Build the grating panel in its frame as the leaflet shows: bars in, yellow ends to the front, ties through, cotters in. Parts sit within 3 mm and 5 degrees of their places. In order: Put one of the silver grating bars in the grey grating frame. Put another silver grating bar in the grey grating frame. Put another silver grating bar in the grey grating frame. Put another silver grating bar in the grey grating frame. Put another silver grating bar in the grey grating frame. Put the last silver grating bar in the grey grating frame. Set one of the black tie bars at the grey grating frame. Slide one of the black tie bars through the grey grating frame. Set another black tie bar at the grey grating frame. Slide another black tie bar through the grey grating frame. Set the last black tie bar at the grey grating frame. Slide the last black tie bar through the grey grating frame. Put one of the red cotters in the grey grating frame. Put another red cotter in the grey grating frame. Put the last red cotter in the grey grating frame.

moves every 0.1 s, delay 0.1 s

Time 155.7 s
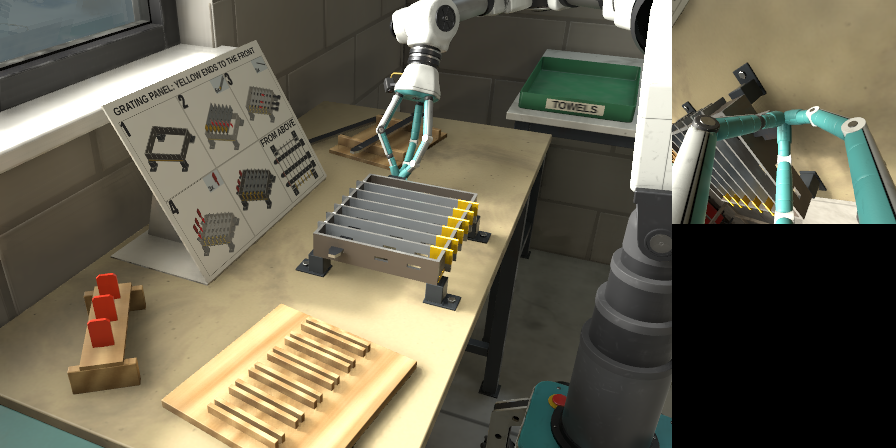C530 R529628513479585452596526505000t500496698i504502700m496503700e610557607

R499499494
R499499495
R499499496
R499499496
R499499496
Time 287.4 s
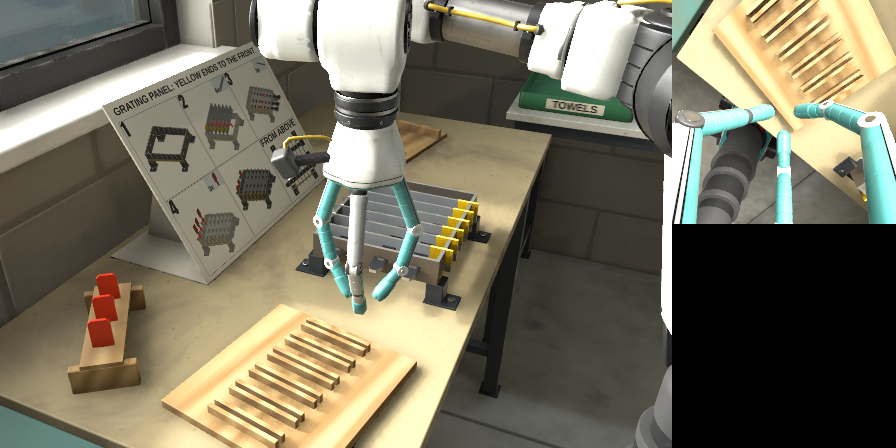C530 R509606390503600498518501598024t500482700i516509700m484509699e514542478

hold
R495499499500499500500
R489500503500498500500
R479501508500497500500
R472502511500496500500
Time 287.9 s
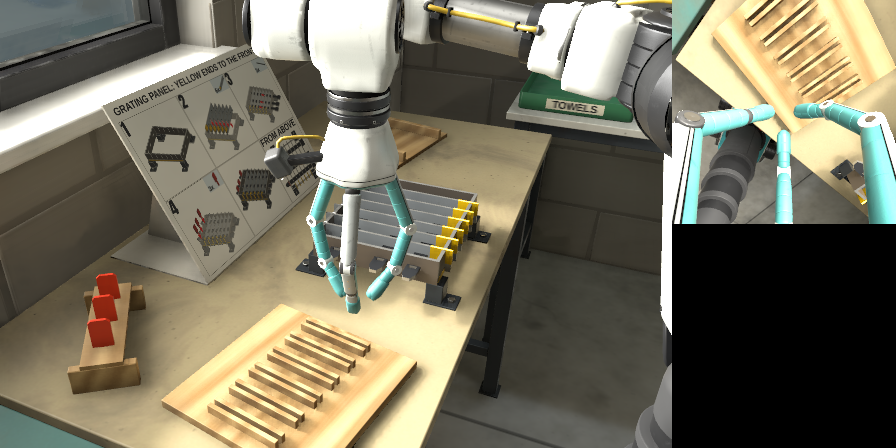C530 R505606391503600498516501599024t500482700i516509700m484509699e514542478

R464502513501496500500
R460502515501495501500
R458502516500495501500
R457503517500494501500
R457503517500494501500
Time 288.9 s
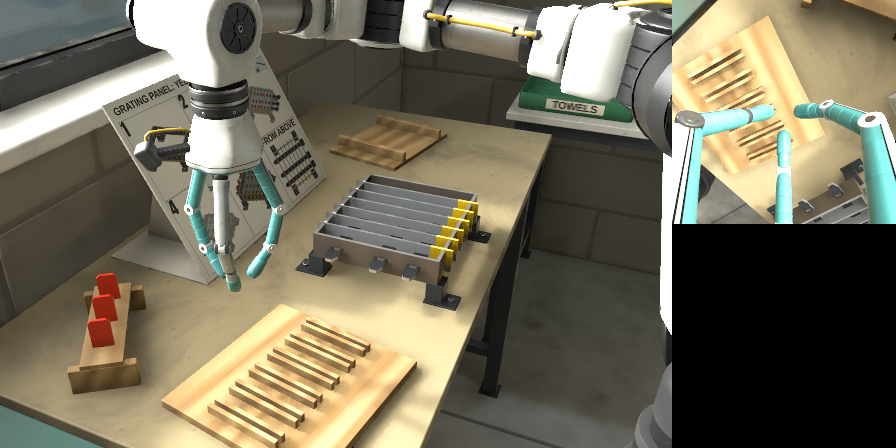C530 R470609405503600499500501600024t500482700i516509700m484509699e515545479

R456500516501494501500
R457500516500494501500
R457501516500494501500
R458501517500495501500
R459502517501494501500
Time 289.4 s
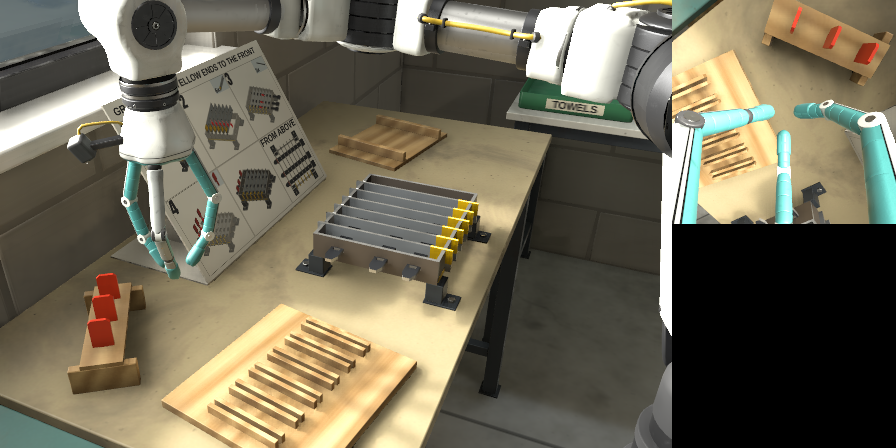C530 R448610414503600499491501600024t500482700i516509700m484509699e511546472

R459502517501494501500
R459504518501494501500
R459506518500495502500
R464510516500495502500
R471511514500495501500
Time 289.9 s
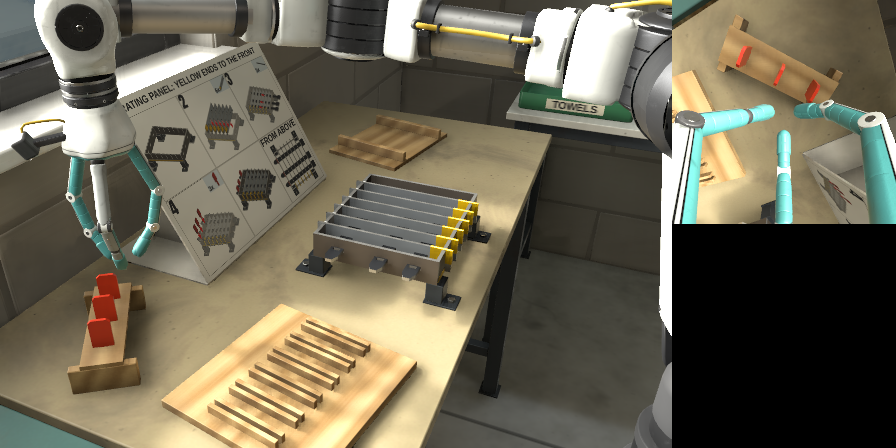C530 R431612421503600499483501599024t500482700i516509700m484509699e506546464

R479510510501496501500
R486508506
R493504503
R498501501
hold
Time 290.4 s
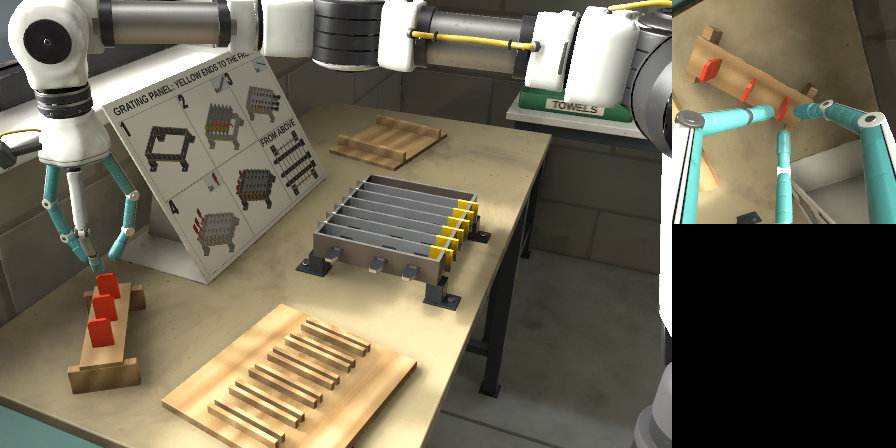C530 R423616426503600500479501598024t500482700i516509700m484509699e503547456

hold
R501501499500499500500t500501500i499499500m501500500
R501503500i499500500
R502505500500499500500t500505498i494497498m506497498
R503506500500499501500t500501500i499499500m501499500
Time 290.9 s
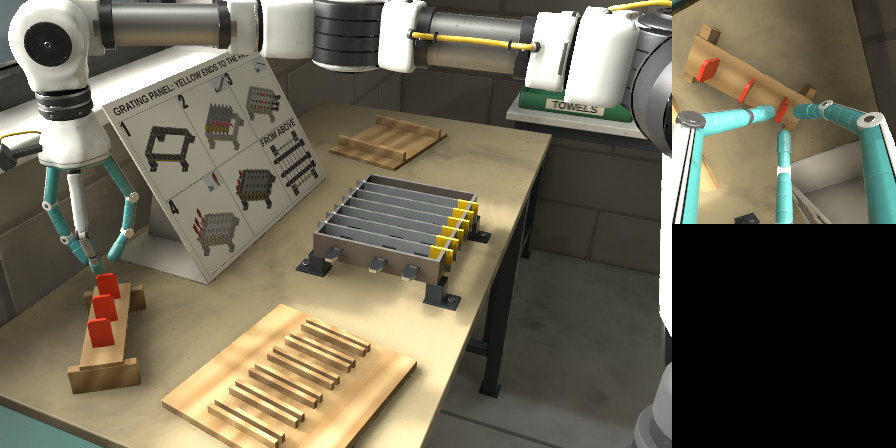C530 R423617426503600500478501598022t500483699i515509699m485509699e503547456

R503507500t500503499i496497499m504498499
R503509500500499500500t500499501i502501501m498501501
R502510500
R502510499
R502508499
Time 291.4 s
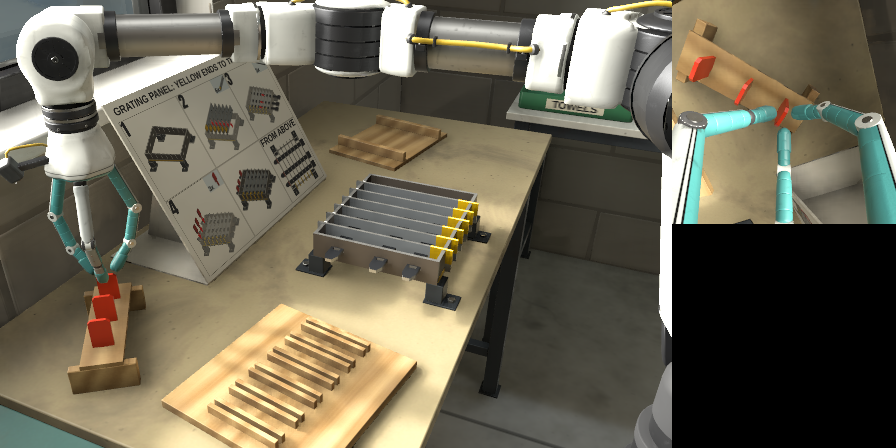C530 R423622426502600500477501597019t500484699i514508699m486508699e504549458

R502507500
R501505500
R501503499
hold
hold
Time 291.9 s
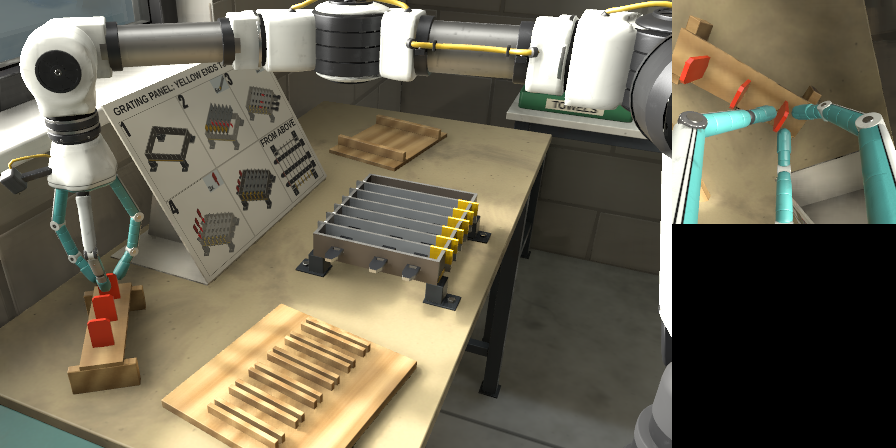C530 R423625426502600500477501597020t500484699i514508699m486508699e504551458

hold
hold
hold
hold
R502498500
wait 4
Rt500505500i496498500m504498500
hold
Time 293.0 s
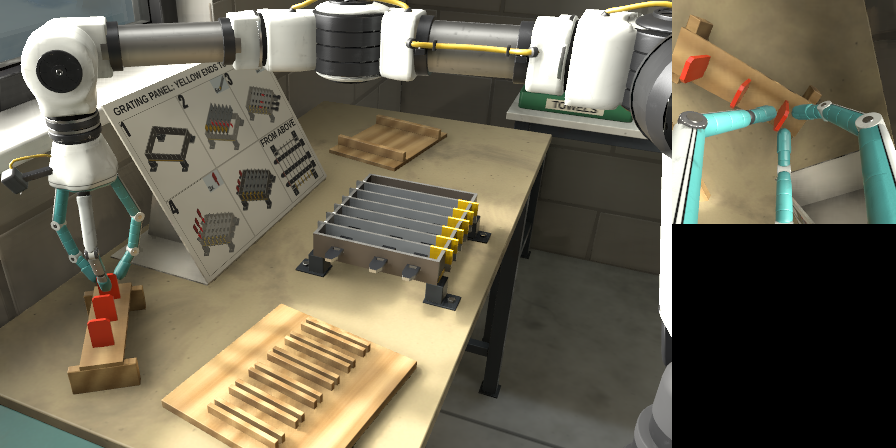C530 R423625426502600500477501597020t500484699i514508699m486508699e504551458

Rt500505500i496498500m504498500
Rt500505500i496498500m504498500
Rt500505500i496498500m504498500
Rt500499500i496497500m504497500
Rt500499500i495496500m499500500
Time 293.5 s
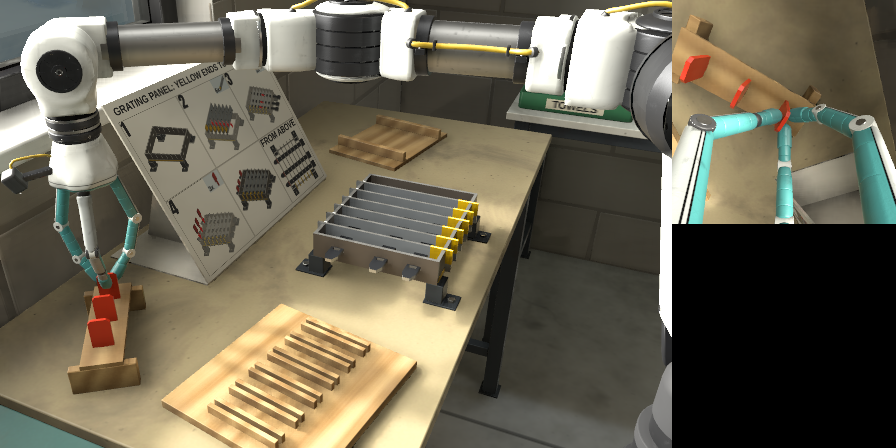C530 R423625426502600500477501597006t500491700i508506700m492506700e504551458

Ri495496500
Rt500505498i496497498m504497498
Rt500513495i488492493m515491494
Rt500519492i481488489m522487490
Rt500520492i478486488m523486489
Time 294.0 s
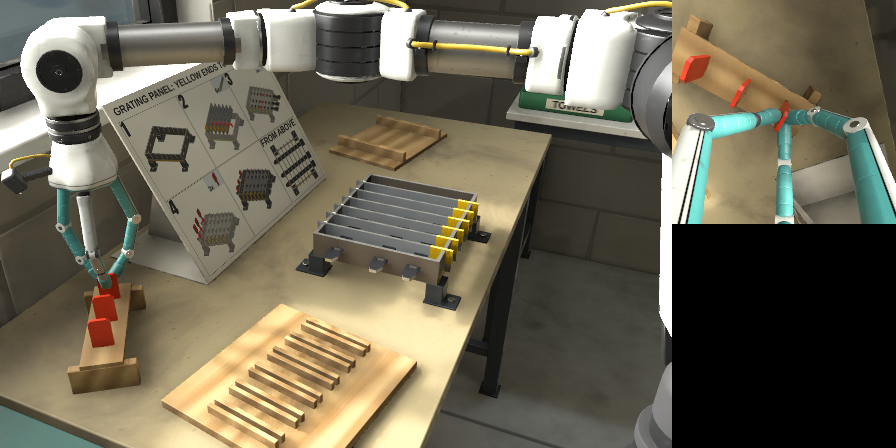C530 R423625426502600500477501597001t500491699i504503699m495504699e504551458

hold
Rt500518493
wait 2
R501497499
R501495499
R501492499
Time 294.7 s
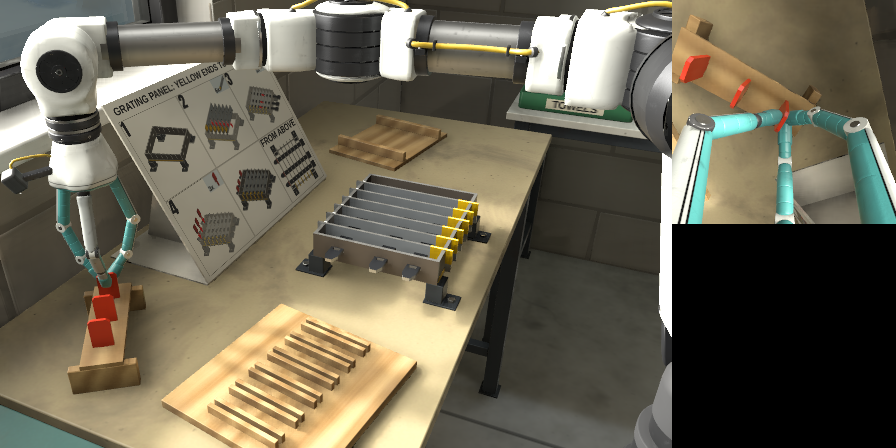C530 R423624427502600500477501597000t500492699i504503699m496503698e504551458

R502491499
R502489499
R502488499
R501487498
R501486498
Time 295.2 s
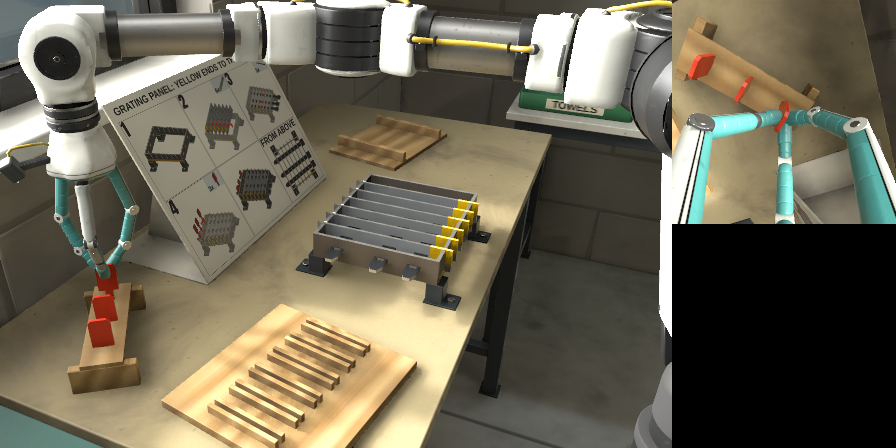C530 R424621427502600500477501597000t500492699i504503699m496503698e504549458

R501486498
R501485499
R501486499
R501486499
R502487499
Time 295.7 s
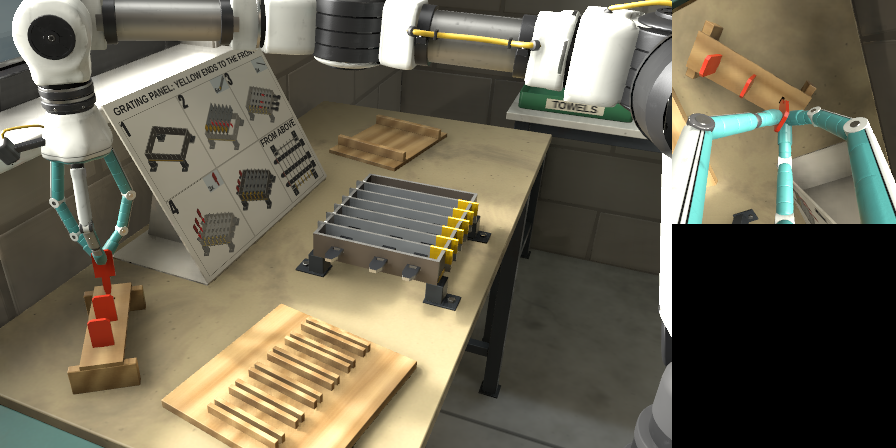C530 R423614426502600500477501597000t500492699i504503699m496503698e504546458

R502486499
R502487499
R501488499
R501491499
R501494499
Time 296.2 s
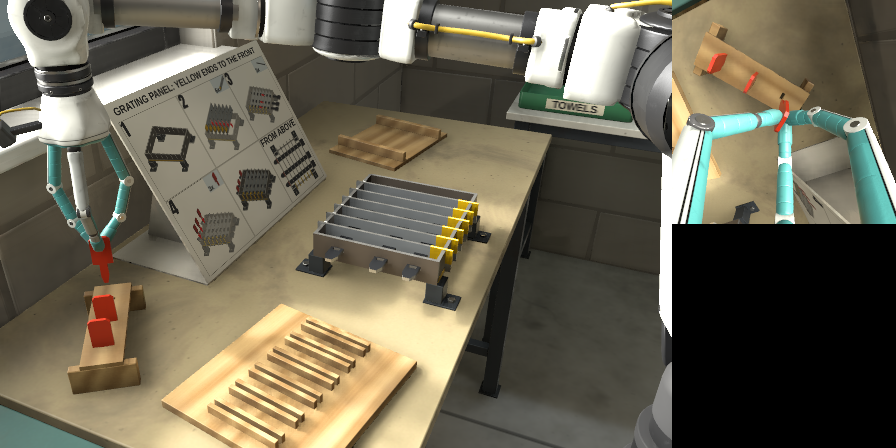C530 R423610426502600500477501597000t500492699i504503699m496503698e504544457

R501496499
hold
hold
hold
R507498499500501501500
R514497499500503501500
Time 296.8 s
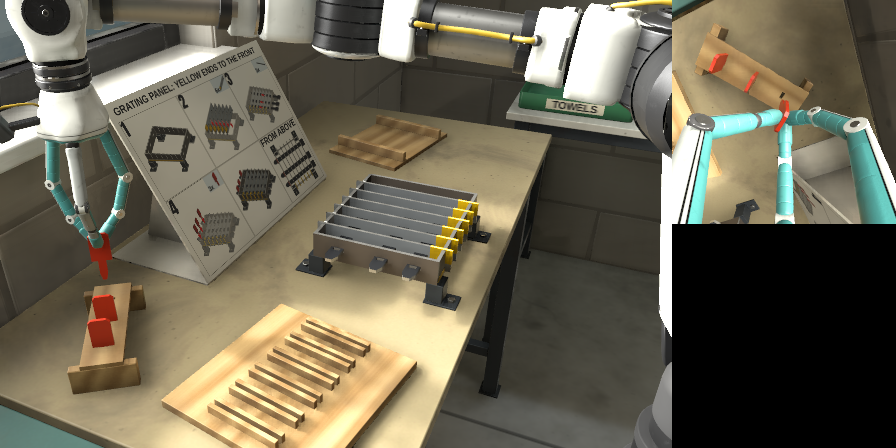C530 R423609426502600500477501597000t500492699i504503699m496503698e504543457

R524496498500505500500
R531495497500507500500
R537495496500508500500
R541495497500509500500e517499532
R543494497499510499500
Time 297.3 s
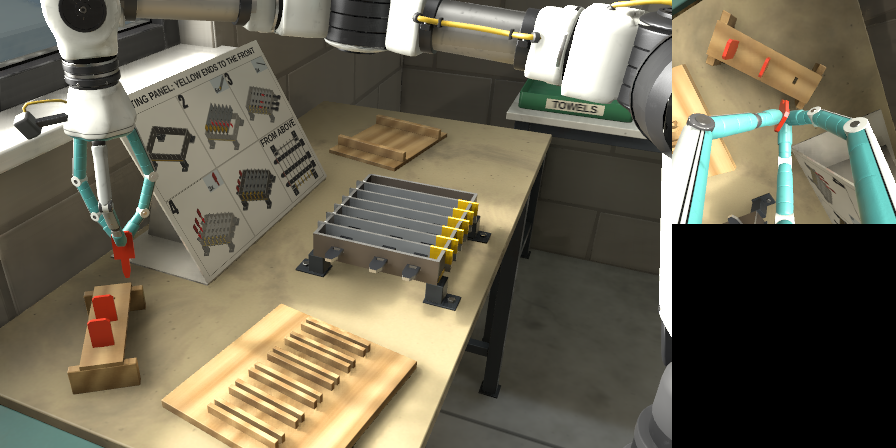C530 R433608426501600500484500599000t500492699i504503699m496503698e509544468

R544494498499510499500
R544493500499510499500
R544494503500511499500
R543495507500511499500
R541497511500510498500
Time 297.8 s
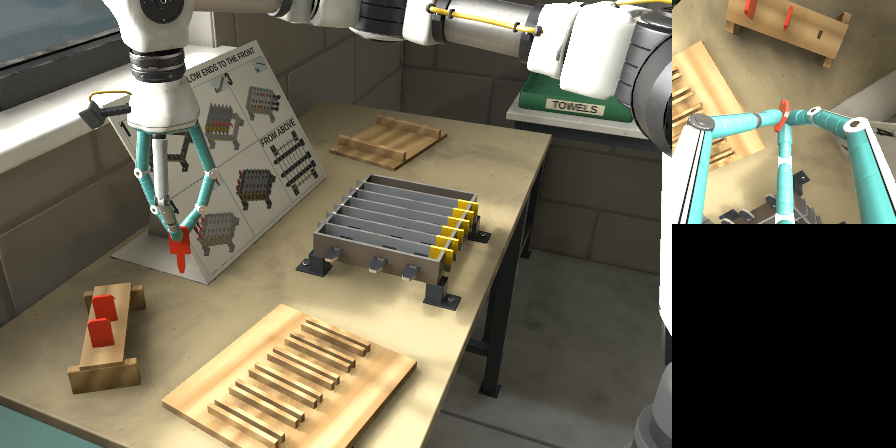C530 R454606426501600499502501600000t500492699i504503699m496503698e519543485

R540499515500510498500
R539499517500510498500
R539499518500510499500
R538499517500510499500
R539499517500510499500
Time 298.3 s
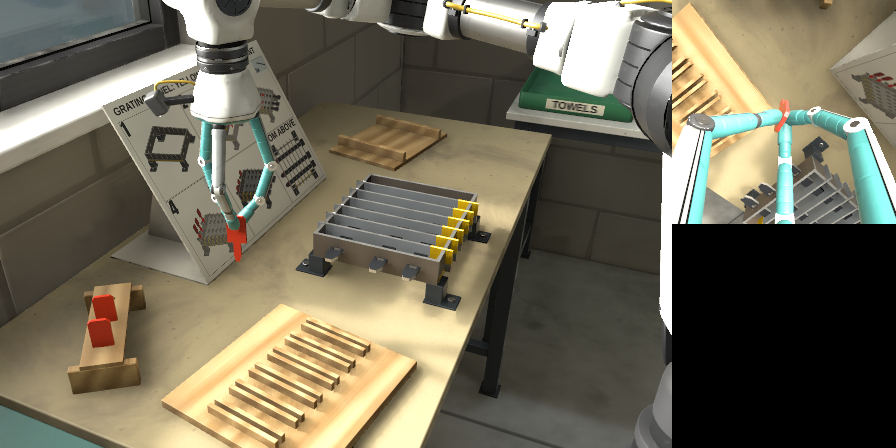C530 R470606432502600499516501599000t500492699i504503699m496503698e528544495

R539499517500510499500
R540498518500510499500
R539498518500510499500e534500523
R538499519500509498500
R536500519500509498500
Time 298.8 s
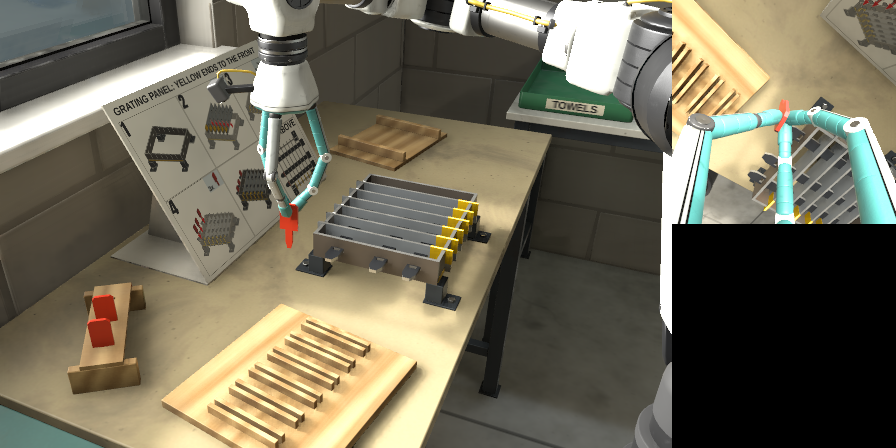C530 R487605440502600498531501595000t500492699i504503699m496503698e542545506

R532501519500507499500
R527502518500506499500
R519502515500504500500
R513501511
R507500506500501500500
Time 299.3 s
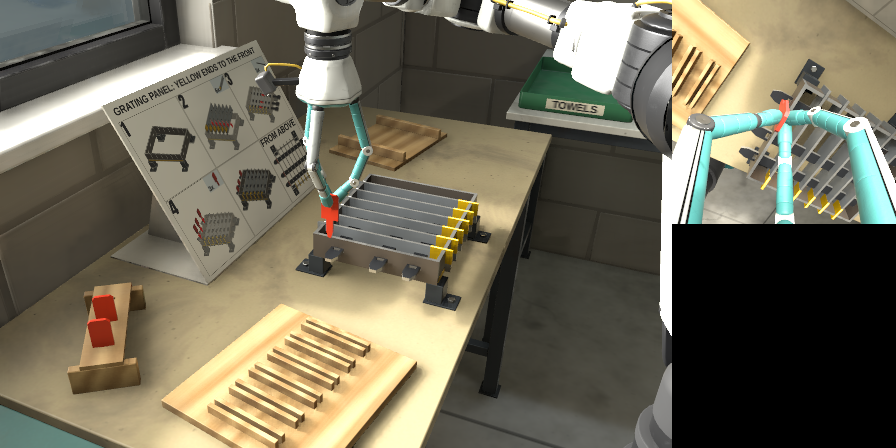C530 R500607449503600498541501591000t500492699i504503699m496503698e556546513

hold
R501499499
hold
hold
hold
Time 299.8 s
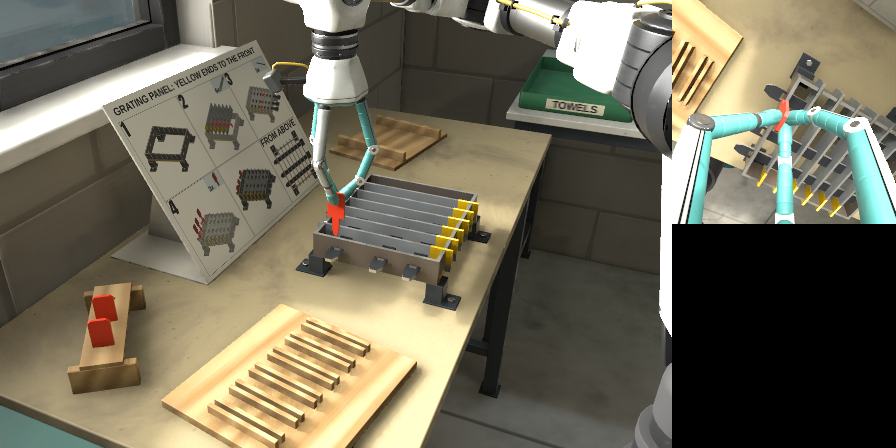C530 R502607450503600497542501591000t500492699i504503699m496503698e558547514

R501500499
R501501499501500499500
R501502498
R501502497
R501502497
R501502498
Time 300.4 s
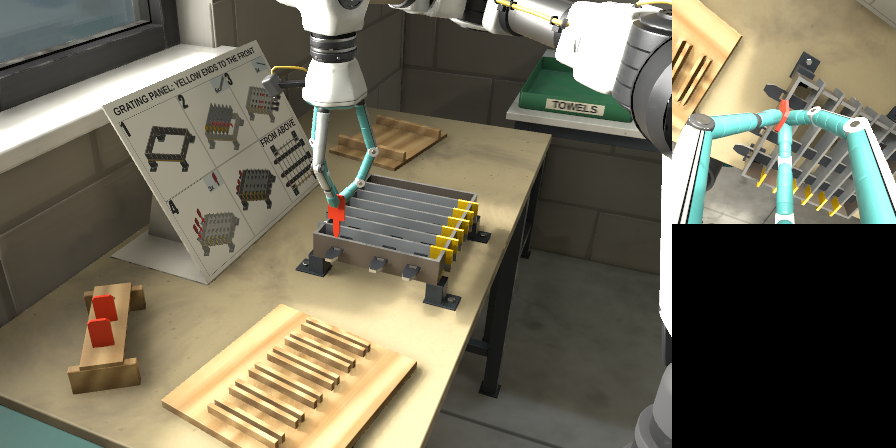C530 R502608450504600498542500591000t500492699i504503699m496503698e558547514

R501503499
R501504499
R501504499
R501504499
R501503499
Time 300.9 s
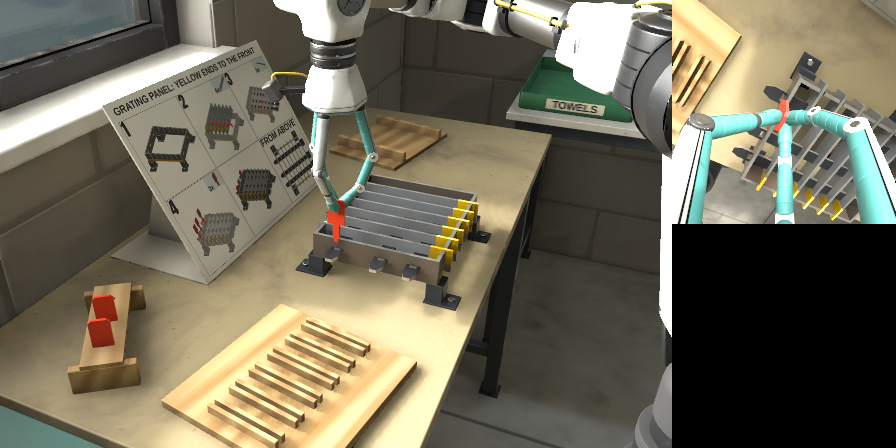C530 R502610450504600498542500591000t500492699i504503699m496503698e558548514

R501503499
R500502499
R500502499
R500501499
hold
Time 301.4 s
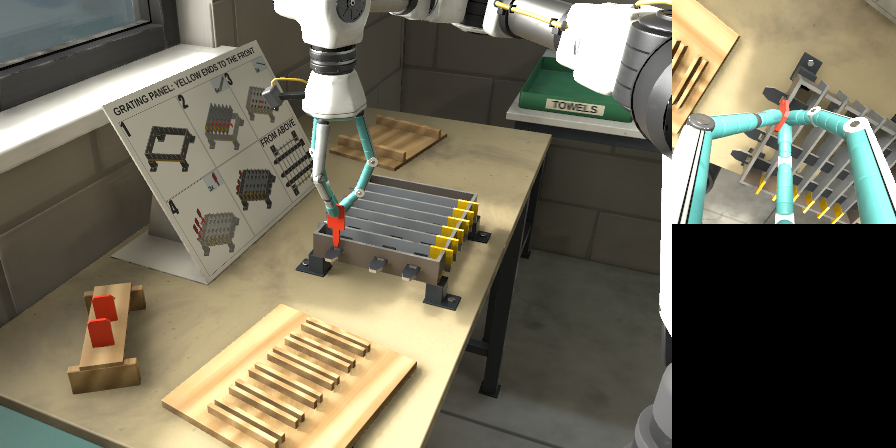C530 R502612450504600498542500591000t500492699i504503699m496503698e558548514

hold
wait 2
R501500498
R502501498
R502502498
R502502499
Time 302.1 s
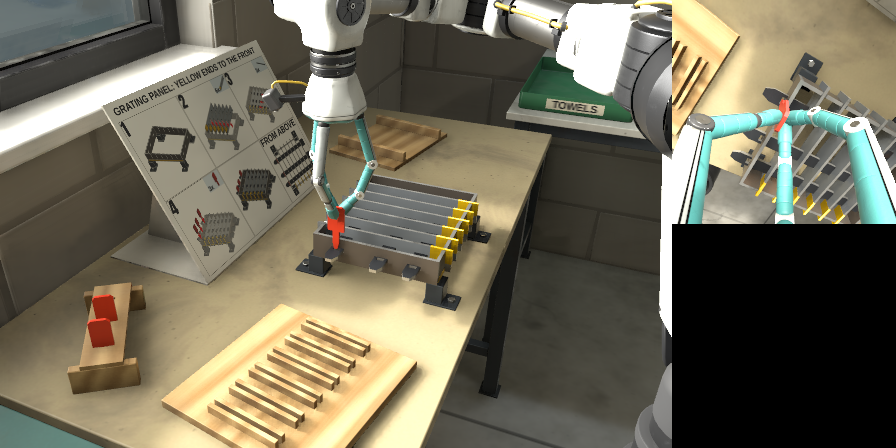C530 R502613450504600498542500591000t500492699i504503699m496503698e558548514

R501502499
R501502499
R501503499
R501504498
R502504498
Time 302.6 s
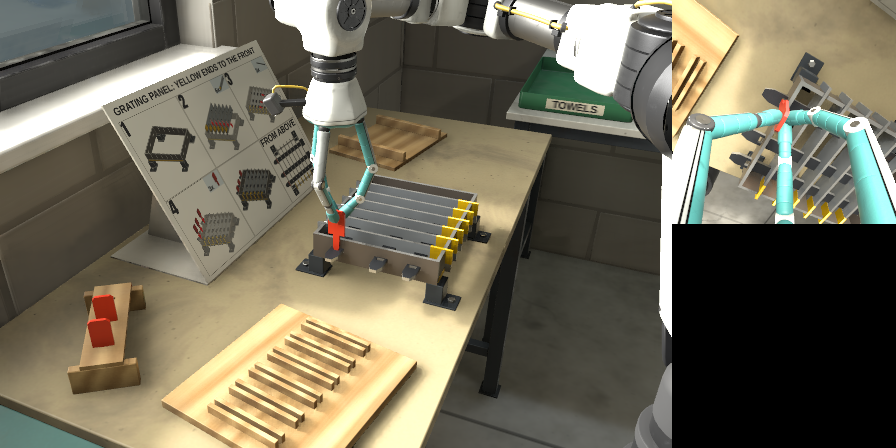C530 R502614450504600498542500591000t500492699i504503699m496503698e558549514

R501504499
R501504499
R501505499
R501505499
R500506499
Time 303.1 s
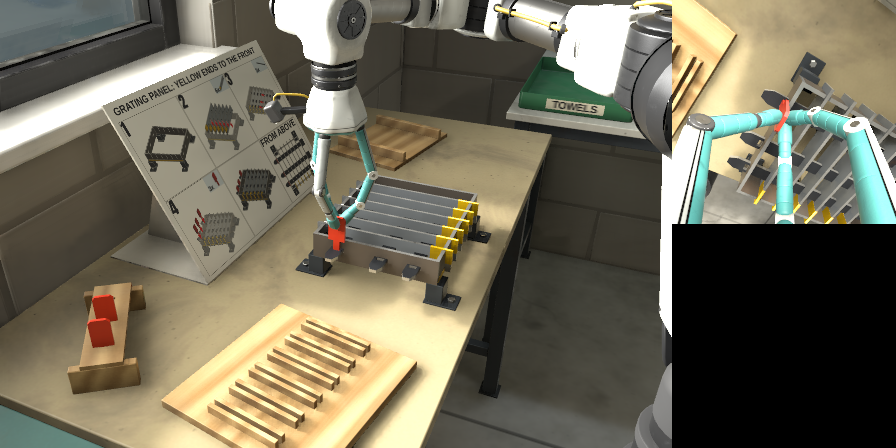C530 R502617450504600498542500591000t500492699i504503699m496503698e558550514

R500505499
R501505499
R501504499
R502503499
R501502499
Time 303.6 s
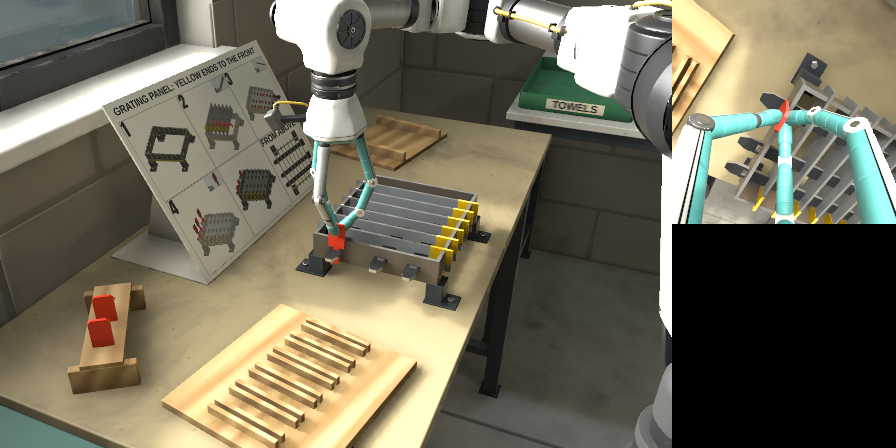C530 R502620450504600498542500591000t500492699i504503699m496503698e558551514

R501502499
hold
R501501499
R501501499
R501502499
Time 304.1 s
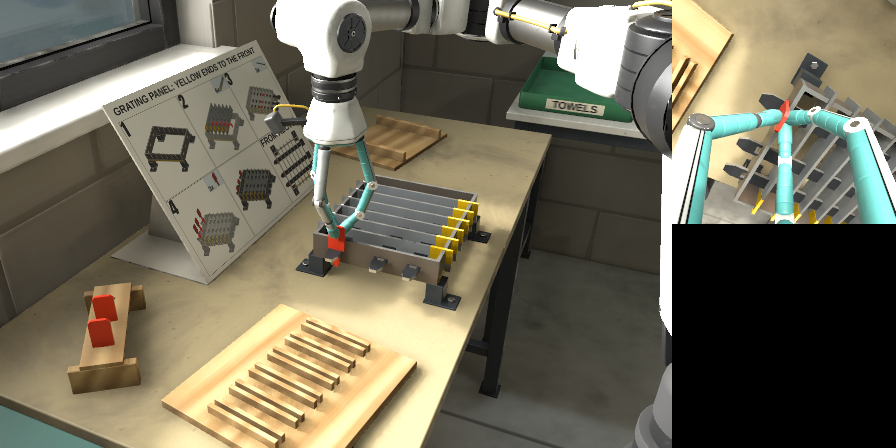C530 R502621450504600498542500591000t500492698i504503699m496503698e559551514

R501499499
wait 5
Rt500512496i485491493m514491494
Rt500503499i496498499m503498499
Rt500499500i501500500m499500500
Rt500499500i501500500m499500500
Rt500499500i502501500m499500500
Rt500498500m498501500
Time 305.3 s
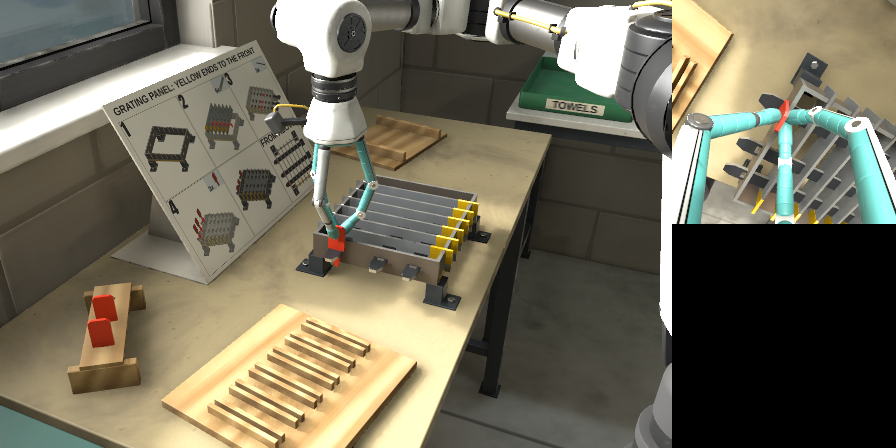C530 R502621450504600498542500591004t500489699i506504700m494505699e559551514

Rt500493500i508504500m493504500
Rt500492500i509504500m491504500
Rt500496500i507503500
hold
R501496499
